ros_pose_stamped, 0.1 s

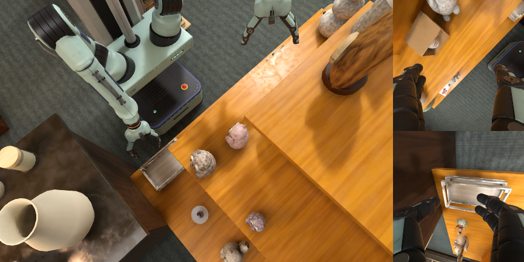R 483 -324 188, 32 -21 -92, 7 98 -20, 80, tips 0 -52 177, 15 51 178, -15 51 178. L 607 293 540, 20 0 -98, -72 -68 -14, 152, tips 0 92 177, 15 -91 178, -15 -91 178. Camera 909 -270 1301, -28 16 -95, 67 74 -7
right_pose: {position: {x: 0.4834, y: -0.3241, z: 0.1877}, orientation: {x: 0.019, y: 0.980, z: -0.105, w: 0.166}}
right_gripper: {position: 0.0802}
right_thumb: {thumb_x: 0.0000, thumb_y: -0.0522, thumb_z: 0.1768}
right_index: {index_x: 0.0152, index_y: 0.0506, index_z: 0.1785}
right_middle: {middle_x: -0.0152, middle_y: 0.0506, middle_z: 0.1784}
left_pose: {position: {x: 0.6072, y: 0.2928, z: 0.5400}, orientation: {x: -0.913, y: 0.396, z: -0.093, w: 0.038}}
left_gripper: {position: 0.1523}
left_thumb: {thumb_x: 0.0000, thumb_y: 0.0920, thumb_z: 0.1766}
left_index: {index_x: 0.0152, index_y: -0.0906, index_z: 0.1780}
left_middle: {middle_x: -0.0152, middle_y: -0.0906, middle_z: 0.1780}

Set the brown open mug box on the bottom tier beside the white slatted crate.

right_pose: {position: {x: 0.4836, y: -0.3240, z: 0.1877}, orientation: {x: 0.019, y: 0.980, z: -0.105, w: 0.166}}
right_gripper: {position: 0.0808}
right_thumb: {thumb_x: 0.0000, thumb_y: -0.0530, thumb_z: 0.1768}
right_index: {index_x: 0.0152, index_y: 0.0505, index_z: 0.1785}
right_middle: {middle_x: -0.0152, middle_y: 0.0509, middle_z: 0.1785}
left_pose: {position: {x: 0.6058, y: 0.2952, z: 0.5350}, orientation: {x: -0.878, y: 0.463, z: -0.107, w: 0.054}}
